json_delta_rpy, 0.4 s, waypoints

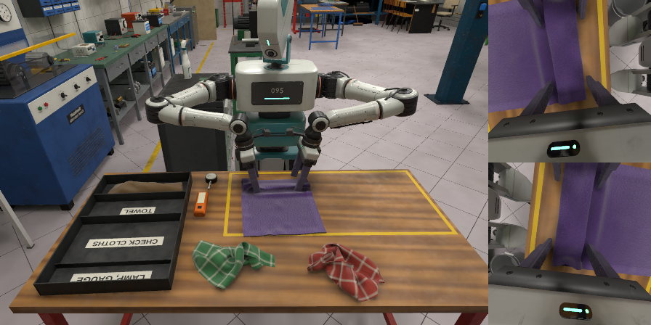R 344 -88 844, -1 22 -98, 100 3 -1, 88. L 339 70 845, 0 -23 -97, -100 -3 1, 86. Base. Camera 1299 -106 1535, -85 -2 -53, -1 100 -2

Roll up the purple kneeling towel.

{"right": {"position": {"x": -2.7, "y": 1.0, "z": 0.0}, "rotation": {"roll": 0.2, "pitch": -0.5, "yaw": -0.3}, "grip": 0.60}, "left": {"position": {"x": -2.2, "y": -0.8, "z": -0.3}, "rotation": {"roll": 0.3, "pitch": -0.4, "yaw": -0.5}, "grip": 0.59}}
